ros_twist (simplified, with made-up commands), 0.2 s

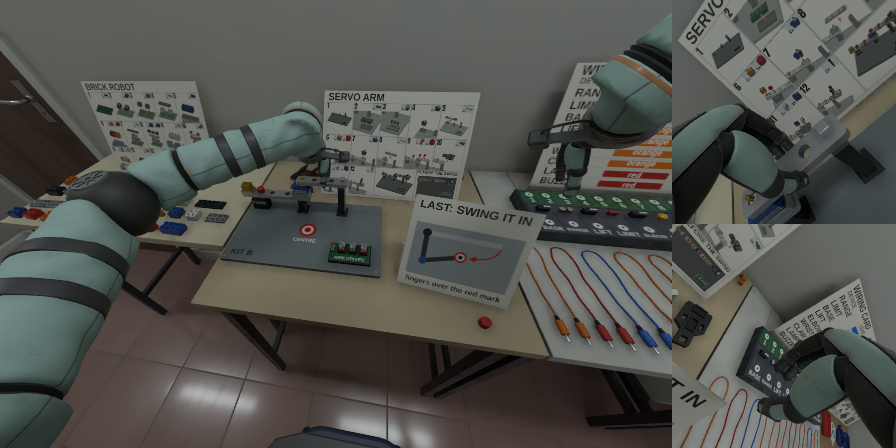R 569 -309 1032, -9 -29 -95, 95 -32 1, 32, tips 13 17 105, 18 61 105, 3 62 106. L 691 128 923, 2 -1 -100, -100 -3 -2, 23, tips 12 -20 105, 17 -55 105, 3 -56 105. Base. Head 9 32. Camera 211 13 1266, 68 13 -72, 15 -99 -4

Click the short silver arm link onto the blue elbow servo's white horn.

right_twist: {linear: {x: -0.002, y: 0.000, z: 0.001}, angular: {x: 0.00, y: 0.00, z: 0.00}}
right_gripper: {position: 0.032}
right_thumb: {thumb_x: 0.000, thumb_y: 0.000, thumb_z: 0.000}
right_index: {index_x: 0.000, index_y: 0.000, index_z: 0.000}
right_middle: {middle_x: 0.000, middle_y: 0.000, middle_z: 0.000}
left_twist: {linear: {x: -0.005, y: -0.004, z: -0.018}, angular: {x: 0.00, y: 0.05, z: -0.05}}
left_gripper: {position: 0.008}
left_thumb: {thumb_x: 0.000, thumb_y: 0.000, thumb_z: 0.000}
left_index: {index_x: 0.000, index_y: 0.000, index_z: 0.000}
left_middle: {middle_x: 0.000, middle_y: 0.000, middle_z: 0.000}
cmd_vel: {linear: {x: 0.000, y: 0.000}, angular: {z: 0.00}}
head: {pan: 0.00, tilt: 0.00}
